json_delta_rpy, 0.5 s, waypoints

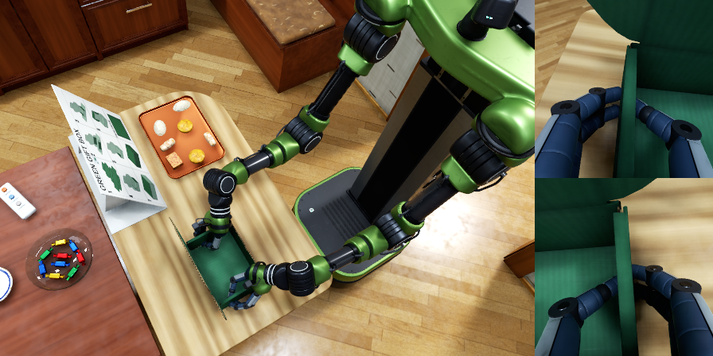R 715 -76 30, 47 0 -88, 1 -100 1, 3, tips 0 -7 142, 12 13 145, -12 13 145. L 724 132 41, 77 0 -64, 1 -100 1, 3, tips 0 11 143, 12 -9 145, -12 -10 145. Base. Camera 846 356 1319, -29 -36 -88, -85 53 7

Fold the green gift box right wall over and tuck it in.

{"right": {"position": {"x": -19.8, "y": -28.3, "z": 1.5}, "rotation": {"roll": 0.6, "pitch": -0.2, "yaw": 0.4}, "grip": 0.00, "thumb": {"thumb_x": 0.0, "thumb_y": 21.5, "thumb_z": -12.5}, "index": {"index_x": 0.0, "index_y": -25.0, "index_z": -12.7}, "middle": {"middle_x": 0.0, "middle_y": -22.8, "middle_z": -10.5}}, "left": {"position": {"x": -18.9, "y": -29.6, "z": -0.4}, "rotation": {"roll": 0.5, "pitch": -2.0, "yaw": 0.9}, "grip": 0.00, "thumb": {"thumb_x": 0.0, "thumb_y": -26.0, "thumb_z": -16.0}, "index": {"index_x": 0.0, "index_y": 21.5, "index_z": -12.0}, "middle": {"middle_x": 0.0, "middle_y": 21.0, "middle_z": -11.0}}, "base": {"forward": 0.0, "left": -0.1, "turn_left": 0.0}}
